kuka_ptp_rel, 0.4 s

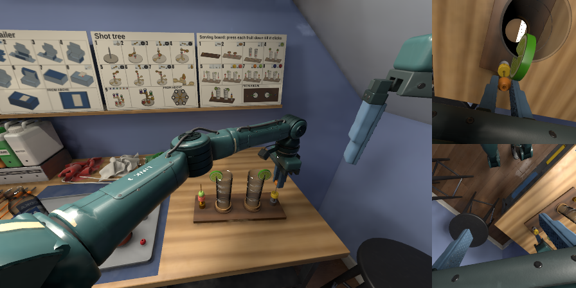R joints 120 29 -72 100 -55 115 -97, 337 -101 406, 0 0 -100, 0 100 0, 110. L joints 88 2 -84 45 84 -93 -14, 593 29 125, 0 0 -100, 84 55 0, 20. Torso joints 435. Base. Head 26 29. Camera 111 40 510, 79 38 -48, 43 -90 0

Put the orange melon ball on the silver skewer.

L: PTP_REL {A1 -3.35, A2 0.25, A3 -0.58, A4 0.47, A5 -1.85, A6 2.83, A7 0.23}
L: GRIP(9.8)
